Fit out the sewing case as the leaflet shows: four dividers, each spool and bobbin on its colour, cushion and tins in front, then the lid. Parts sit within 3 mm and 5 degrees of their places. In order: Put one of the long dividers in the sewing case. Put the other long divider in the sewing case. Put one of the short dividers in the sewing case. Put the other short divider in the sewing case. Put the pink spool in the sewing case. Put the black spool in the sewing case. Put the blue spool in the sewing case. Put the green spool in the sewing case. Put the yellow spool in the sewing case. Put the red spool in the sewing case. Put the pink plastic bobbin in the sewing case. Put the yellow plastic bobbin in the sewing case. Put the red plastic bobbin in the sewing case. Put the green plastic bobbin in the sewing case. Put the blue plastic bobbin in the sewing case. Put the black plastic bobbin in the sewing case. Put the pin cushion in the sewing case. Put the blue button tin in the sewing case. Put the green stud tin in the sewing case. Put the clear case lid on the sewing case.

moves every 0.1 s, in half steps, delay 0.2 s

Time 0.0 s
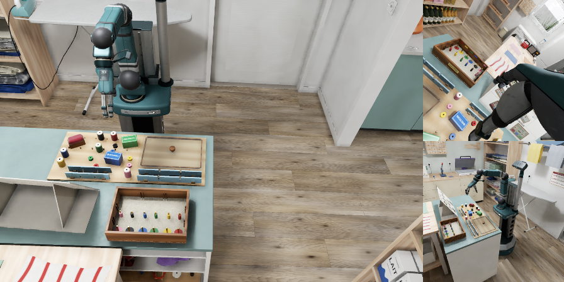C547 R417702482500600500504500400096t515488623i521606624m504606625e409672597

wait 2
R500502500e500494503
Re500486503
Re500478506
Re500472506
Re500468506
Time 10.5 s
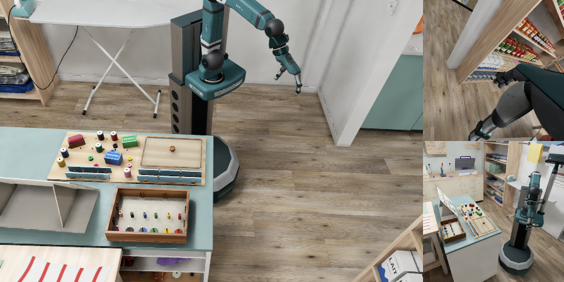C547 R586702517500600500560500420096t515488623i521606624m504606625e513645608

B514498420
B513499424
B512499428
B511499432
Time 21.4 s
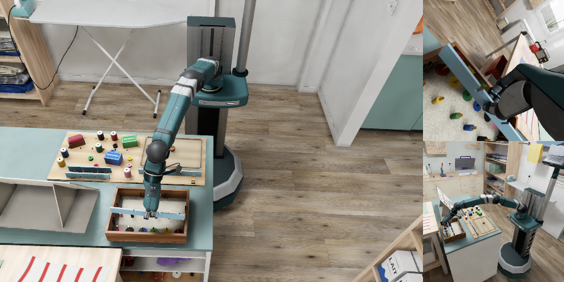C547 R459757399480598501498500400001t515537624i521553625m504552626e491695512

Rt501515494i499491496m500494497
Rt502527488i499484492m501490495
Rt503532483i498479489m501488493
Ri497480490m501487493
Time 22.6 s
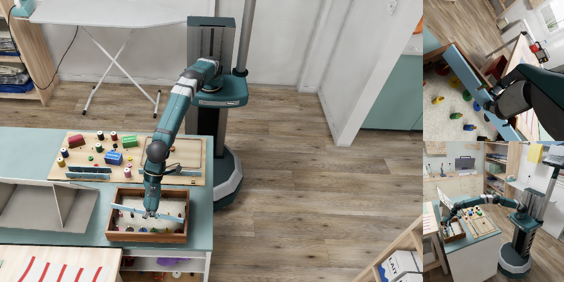C547 R459757399480598501498500400000t515539623i521553625m501551625e491695512

R520470500
R537478500497496500500
R554490500496494499500
R568496500496494499500
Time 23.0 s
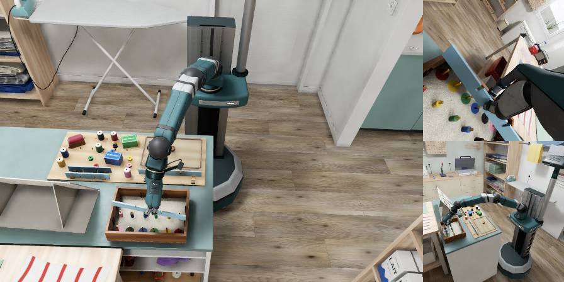C547 R463752399480598499500499400000t515539623i521553625m501551625e493692514

R574500498496492499500
R574502500496492499500
R575500502494492497500
R572500502494492497500
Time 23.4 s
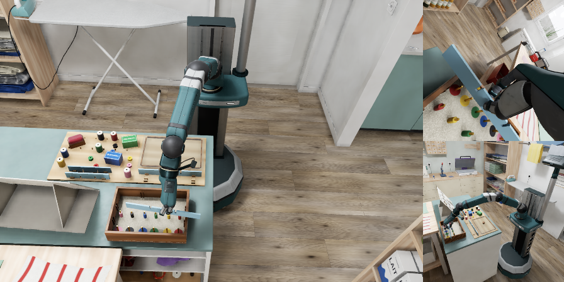C547 R477752399481598495505496400000t515539623i521553625m501550625e499685516

R571502500496492499500
R572502499496492499500t502531484i498477488
R574502498494492497500
R574500495494492497500
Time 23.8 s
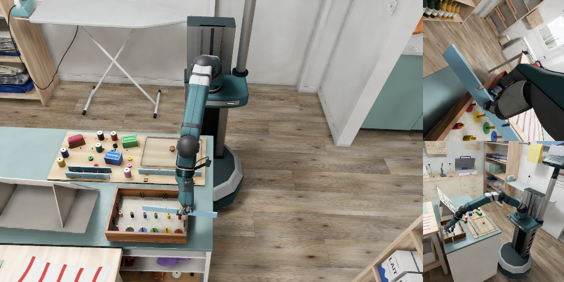C547 R492752399482598491511493401000t515539623i521553625m501550625e504681518

R568498495497492497500
R555498499497494497500
R545500503497494497500
R531500503
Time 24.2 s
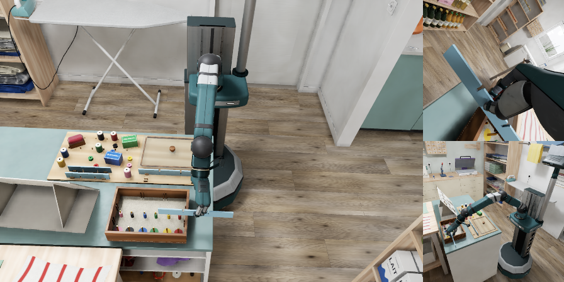C547 R505752398484598487516489402000t515539623i520553625m501550625e509680518

R520500500
R510500499
Rm504486492
hold
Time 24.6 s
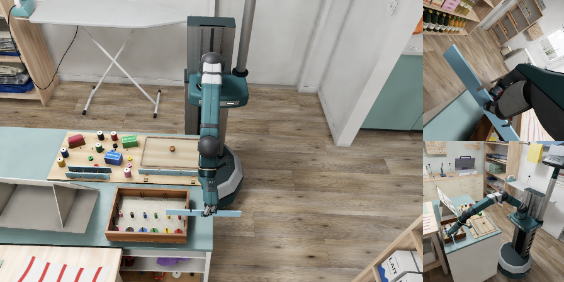C547 R510752399485598486517488402000t515539623i520553625m501550625e511679519

hold
B500500502
B499500508
R500500500 B499500518
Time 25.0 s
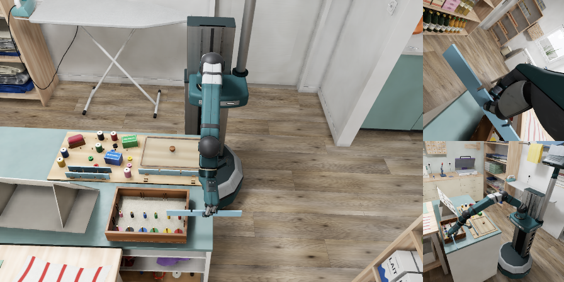C547 R510752399485598486517488402000t515539623i520553625m503551625e511679519

R500500500499500501500 B498500528
R503500500 B498500538
B497500546
R501498501500500500500 B497500555
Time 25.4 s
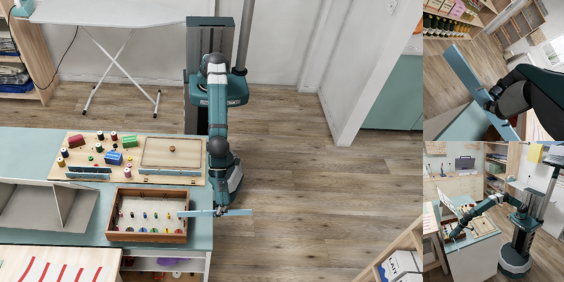C547 R525752400486598484525488404000t515539623i520553625m503551625e517679520

R501500501 B496500562
B495500568
B495500573
R500498500 B495500578
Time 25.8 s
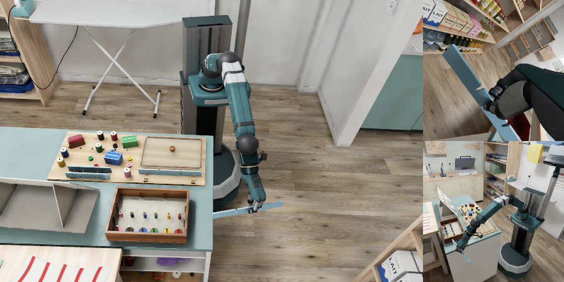C547 R560752407489598482541488410000t515539623i520553625m503551625e531679524

Rt501531485m502486492 B495500582
R501500501 B494500584
B494500586
Rt501531484m500488493 B494500586
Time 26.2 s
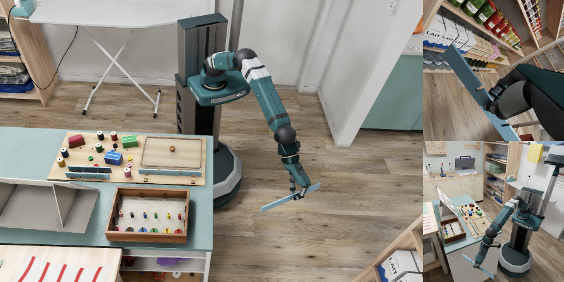C547 R604752425494598480561488421000t515539623i520552625m505551626e549679532

B495500585
B495500582
B495500579
B495500575
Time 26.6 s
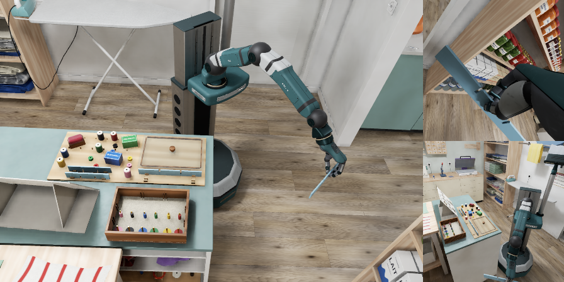C547 R644752455499598479578488439000t513538623i520551625m506552626e564679546

B495500569
Rt504531484i499480489m499486492 B496500562
R499500499 B496500555
B497500547
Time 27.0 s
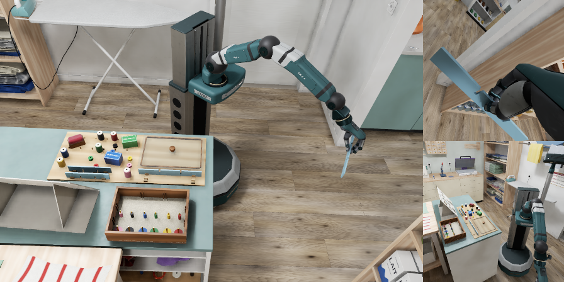C547 R670752487503598479589488455000t513539623i520551625m506552626e574679559

B497500539
R500498500t505531484i499481490 B498500529
R500500497 B498500519
B499500509
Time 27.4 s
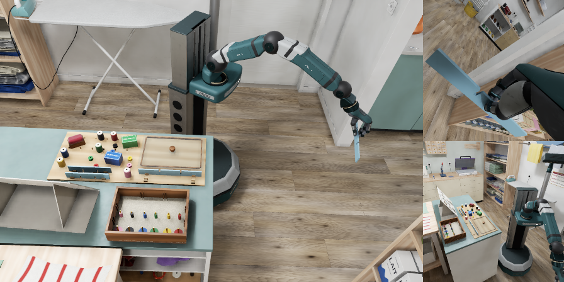C547 R683752507505598480593488466000t513539623i520551624m508553626e579679568

R499500499t506531484m498485491 B495500503
B485500500
R497498500 B471500499
B457500500
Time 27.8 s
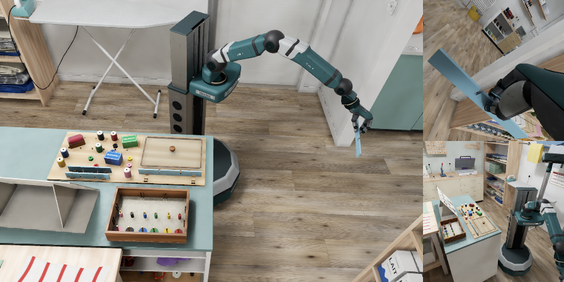C547 R682752510505598480594488468000t512538623i520551625m503552626e577679570

B447500501
B440500501
R499498501 B437500501
B436500501
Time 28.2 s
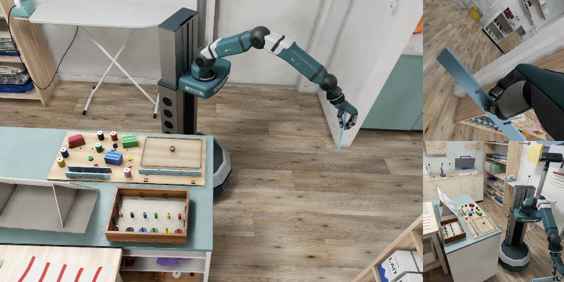C547 R664752519505598480594488467000t513538623i520551625m501551625e559679579

Rt507532484m504485491 B441500501
B448500500
B459500500
B472500500
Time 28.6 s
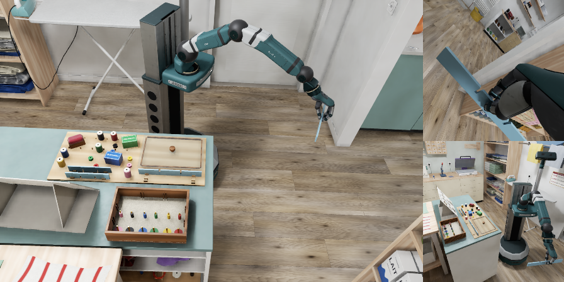C547 R641752531506598480594488468000t514538623i520551625m503551625e537679591

B487500500
B497500496
B500500488
B500500477
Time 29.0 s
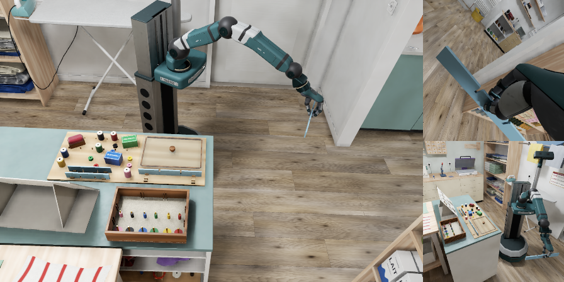C547 R635752535506598480594488468000t514538623i520551625m504552625e530679594

R496498499 B500500467
B501500459
R500502497 B500500451
B500500443
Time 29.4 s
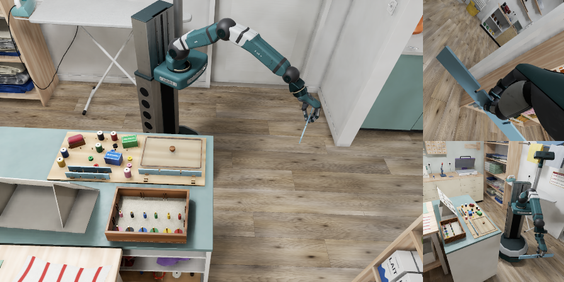C547 R626752520504598479591488460000t514538623i520551625m504552625e527679588

R499498499 B500500436
B500500430
B500500424
R497498500 B500500420
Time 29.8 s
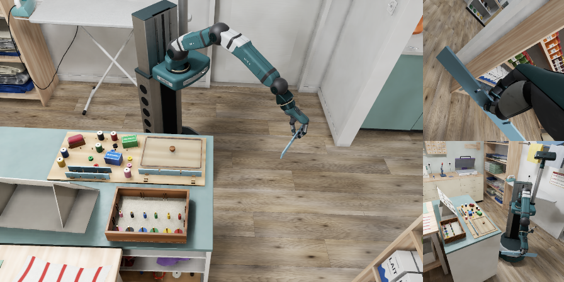C547 R602752491500598479582488444000t514538623i520551625m504551625e517679576

B500500417
R499500499500500500500 B500500416
B501500415
B501500415
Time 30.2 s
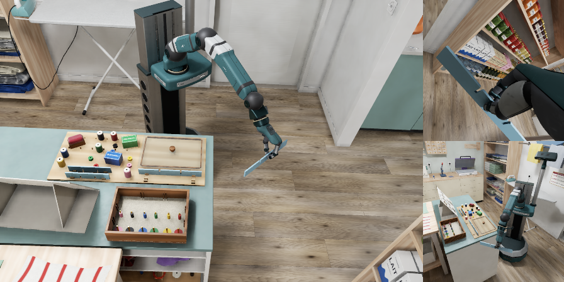C547 R564752461495598480567488426000t514538623i520551625m504551625e501679564

B500500416
B500500419
B500500424
B500500429
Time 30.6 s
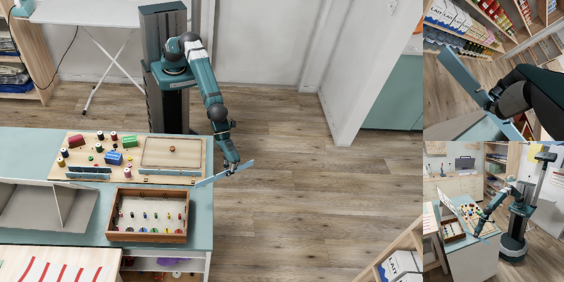C547 R519752441490598481547488413000t514538623i520551625m504551625e483679556

R500500500 B500500434
B500500441
R501500501 B500500448
B500500457
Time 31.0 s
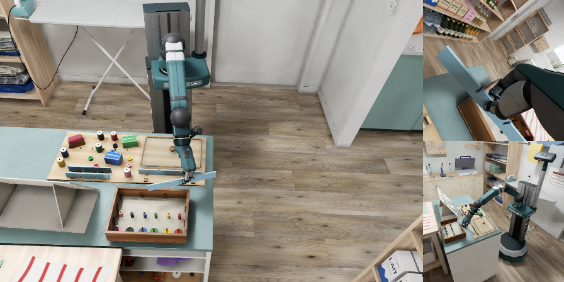C547 R481752433487598484529488405000t514538623i520551625m504551625e467679552

B500500466
R500500500 B500500476
B500500486
R503500500 B502500495
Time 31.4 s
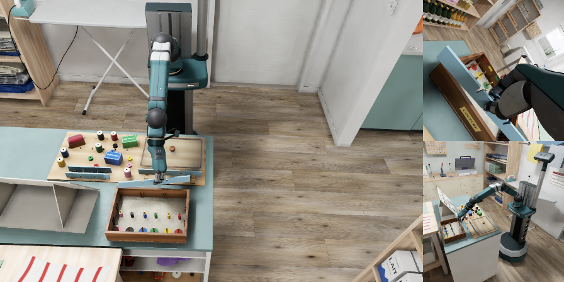C547 R460752432485598485519488403000t514538623i520551625m504551625e459679552

R503498500 B512500499
B527500501
B543500501
B552500500
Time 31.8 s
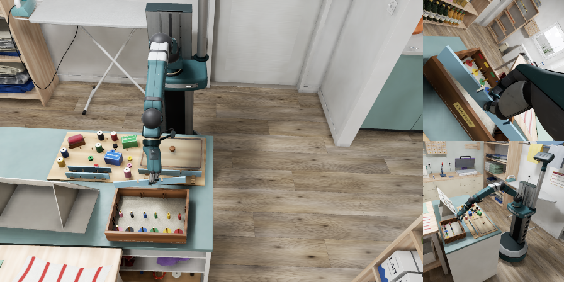C547 R459751427485598485519488403000t514538623i520551625m504551625e458679547

B555500500
B550500500
B540500500
B524500500
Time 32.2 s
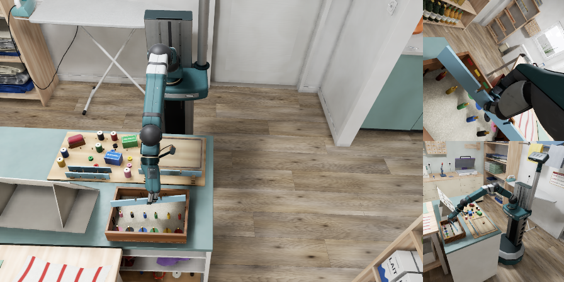C547 R460752405485598485519488402000t514538623i520551625m504551625e459679526

hold
hold
hold
hold
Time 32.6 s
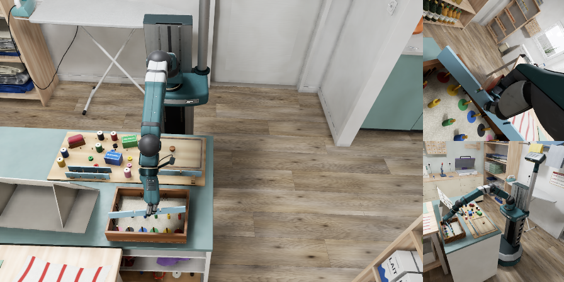C547 R460752399485598485519488402000t514538623i520551625m504551625e460679519

hold
hold
hold
hold
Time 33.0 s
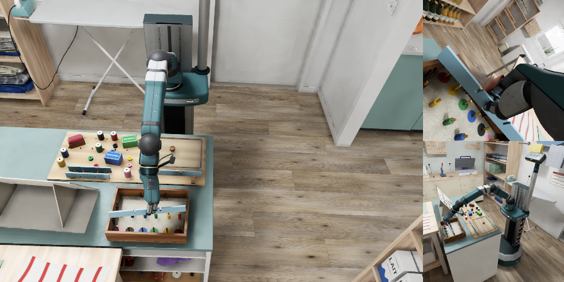C547 R460752399485598485519488402000t514538623i520551625m504551625e460679520

hold
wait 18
B492500500
B477500500
B461500500
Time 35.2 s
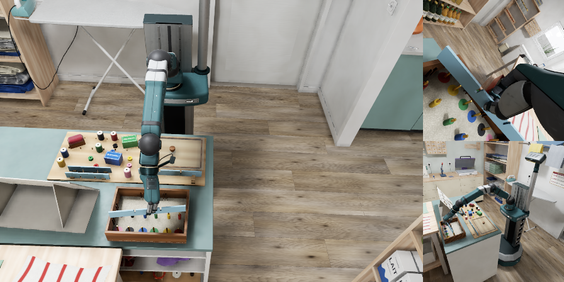C547 R460752399485598485519488402000t514538623i520551625m504551625e460679520

B452500500
B450500500
B456500500
B470500500
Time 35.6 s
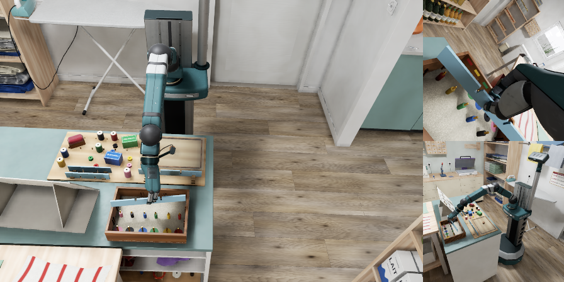C547 R459752416485598485519488402000t514538623i520551625m504551625e459679538

B487500501
B498500506
B501500514
B500500524
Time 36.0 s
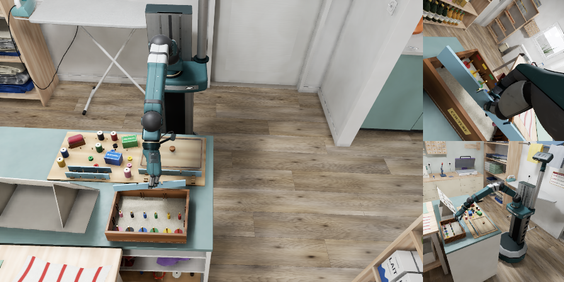C547 R459751426485598485519488403000t514538623i520551625m504551625e459679546

R503496503 B500500534
R503500500 B500500544
B500500553
R501500501 B500500560
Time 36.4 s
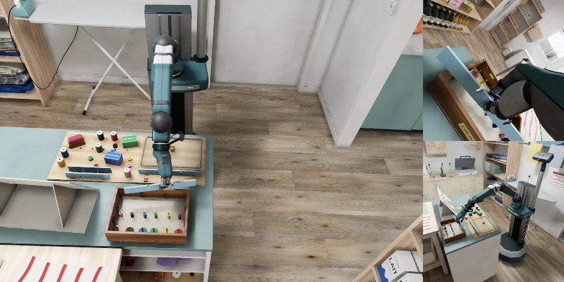C547 R475752427487598484526488404000t514538623i520551625m504551625e467679547

B500500567
R500500500500500500500 B500500573
R500500500t507532484i499481490 B500500578
R501498501 B500500581
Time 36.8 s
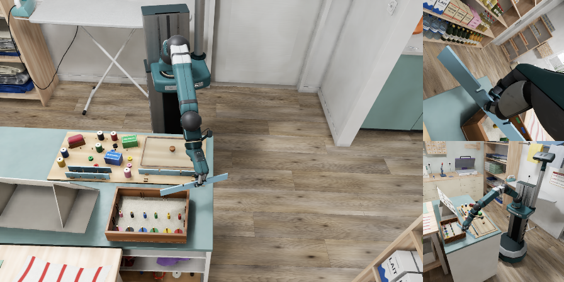C547 R511752433490598482543488410000t514538623i520551625m504551625e482679550

B500500584
B500500585
B500500585
R500500500 B500500584
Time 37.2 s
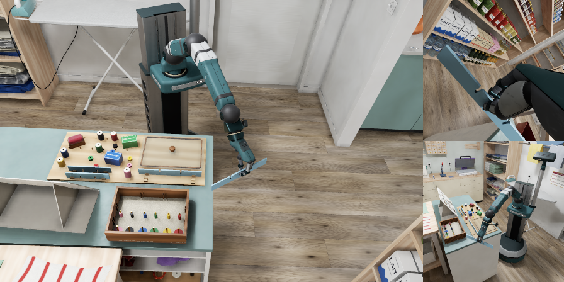C547 R556752451494598480563488423000t515538624i522551625m504551625e501679558

B500500582
B500500578
B500500573
B500500567
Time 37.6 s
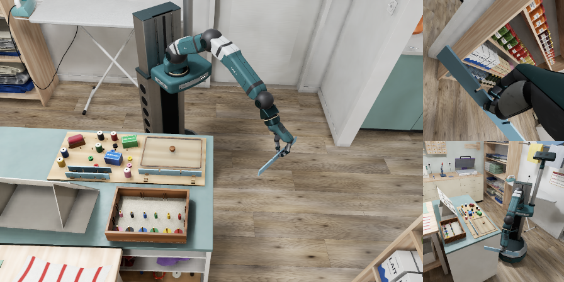C547 R596752479499598479579488440000t515539624i522551625m504551625e516679570

B500500561
R499500499 B500500553
B500500545
B500500535
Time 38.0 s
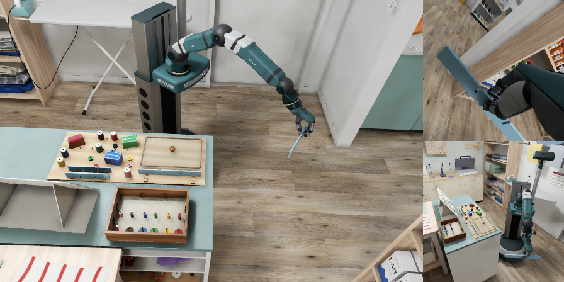C547 R622752508503598479589488456000t515539624i522551625m504551625e526679581

B500500526
R499500499 B500500516
R497500497 B502500507
B511500501
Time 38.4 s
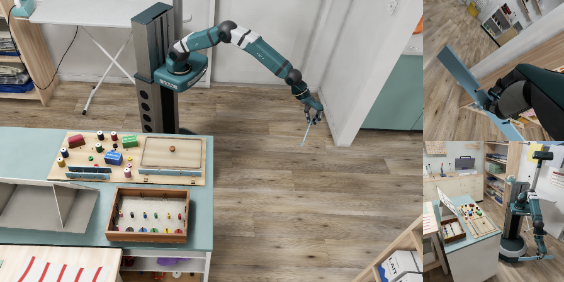C547 R633752524505598480593488465000t515539624i522551625m504551625e530679586

B526500499
B540500499
R506504497 B547500499
B544500499
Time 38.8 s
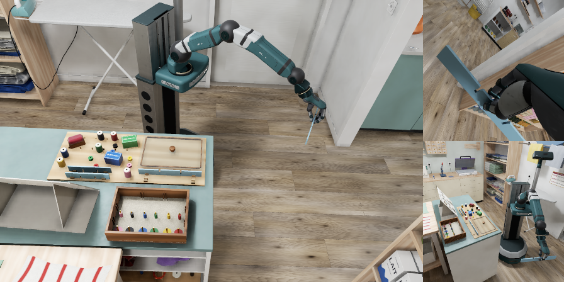C547 R639751522505598479593488466000t515539624i522551625m504551625e538679582

B532500499
B515500499
B504500496
B501500488
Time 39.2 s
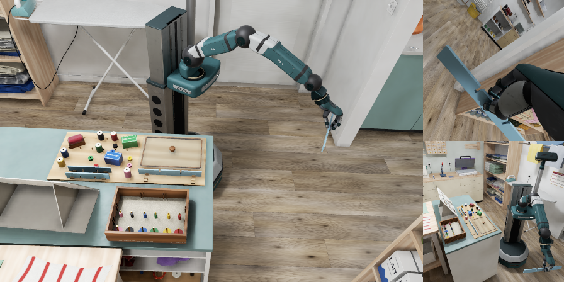C547 R653752513505598480593488465000t515539624i522551625m504551625e550679575

B502500477
B504500467
R499500499 B505500458
R499498499 B506499449
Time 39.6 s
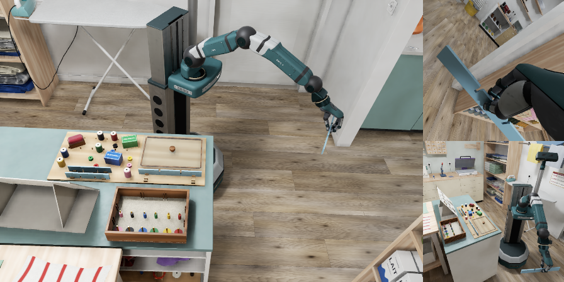C547 R649752505504598479591488461000t515539624i522551625m504551625e548679571

B507499441
R497500497 B508499435
B508499430
B509499425
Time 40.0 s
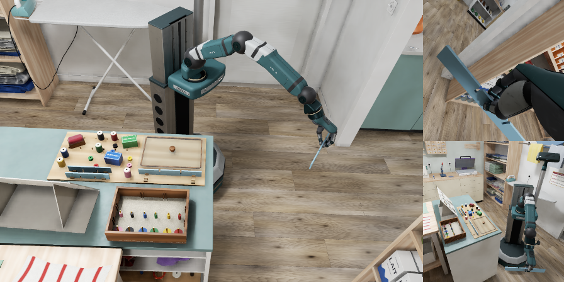C547 R632752479501598479584488448000t515539624i522551625m504551625e542679559

B509499420
R499500499500500500500 B510499417
B510499415
B510499415
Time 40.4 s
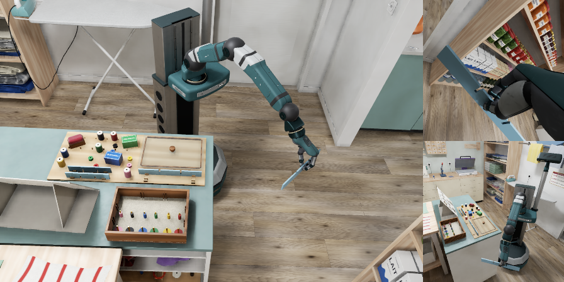C547 R600752447496598479571488430000t515539624i522551625m504551625e529679544

B510499415
B510499417
B510499420
B509499424
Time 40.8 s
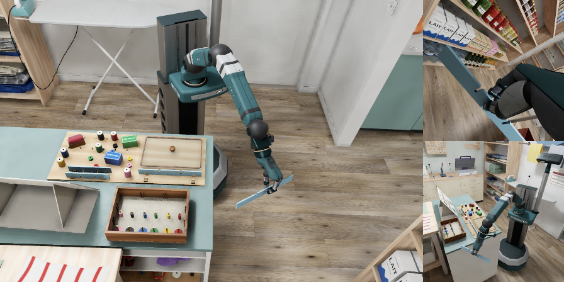C547 R557752420491598481551488415000t515539623i522551625m504551625e513679531

B508499429
R500500500 B508499435
B507499441
B506499449
